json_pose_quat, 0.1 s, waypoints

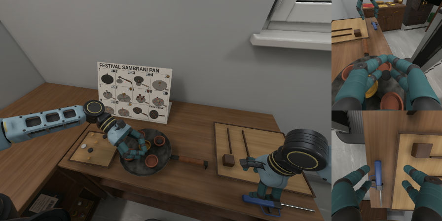R 334 -246 105, 0 0 -100, 100 4 0, 66, tips 19 -41 132, 19 41 131, -19 41 131, -19 -41 131. L 340 154 141, -26 -83 -50, -95 30 0, 0, tips 19 7 131, 19 -6 131, -19 -18 131, -19 16 132. Base. Head 12 45. Camera 132 17 585, 69 15 -71, 21 -98 0
{"right": {"position": [0.334, -0.246, 0.105], "rotation": [0.002, 0.692, 0.722, 0.001], "gripper": 0.066, "thumb": [0.019, -0.041, 0.132], "index": [0.019, 0.041, 0.131], "middle": [-0.019, 0.041, 0.131], "ring": [-0.019, -0.041, 0.131]}, "left": {"position": [0.340, 0.154, 0.141], "rotation": [0.404, 0.513, -0.698, 0.295], "gripper": 0.000, "thumb": [0.019, 0.007, 0.131], "index": [0.019, -0.006, 0.131], "middle": [-0.019, -0.018, 0.131], "ring": [-0.019, 0.016, 0.132]}, "base": [0.000, 0.000, 0.000], "head": [0.210, 0.784]}

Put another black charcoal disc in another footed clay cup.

{"right": {"position": [0.334, -0.247, 0.105], "rotation": [-0.002, 0.694, 0.720, 0.001], "middle": [-0.019, 0.042, 0.131], "ring": [-0.019, -0.042, 0.131]}, "left": {"position": [0.337, 0.117, 0.138], "rotation": [0.415, 0.488, -0.715, 0.280], "thumb": [0.019, 0.003, 0.130], "index": [0.019, 0.001, 0.129], "middle": [-0.019, -0.011, 0.129], "ring": [-0.019, 0.009, 0.129]}, "head": [0.217, 0.784]}
